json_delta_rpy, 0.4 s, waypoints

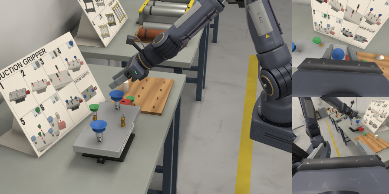R 394 -135 320, -13 95 -27, 98 8 -20, 110. L 552 431 191, 69 33 -64, 43 -90 0, 46. Camera -351 1575 951, 49 -72 -49, -82 -57 1

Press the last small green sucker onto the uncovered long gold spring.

{"right": {"position": {"x": 0.0, "y": -0.1, "z": 0.0}, "rotation": {"roll": 0.0, "pitch": -0.1, "yaw": 0.0}}, "left": {"position": {"x": 15.1, "y": -113.0, "z": -32.2}, "rotation": {"roll": -0.5, "pitch": 0.2, "yaw": -10.8}, "grip": 0.44}}
